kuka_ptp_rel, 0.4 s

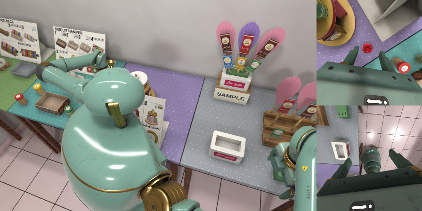R joints 144 69 -110 108 -118 134 -155, 411 -371 378, 0 0 -100, -58 -82 0, 110. L joints 95 121 -106 111 -107 90 -140, 193 545 112, -4 -25 -97, -99 16 0, 60. Torso joints 291. Base. Camera 16 -371 1049, 29 53 -79, 83 -55 -6

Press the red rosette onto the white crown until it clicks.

R: PTP_REL {A1 -0.20, A2 0.11, A3 -0.01, A4 0.08, A5 0.01, A6 -0.21, A7 0.10}
L: PTP_REL {A1 3.66, A2 -3.35, A3 -10.82, A4 -4.57, A5 1.15, A6 -8.77, A7 1.47}
SET_torso({t1 1.1})
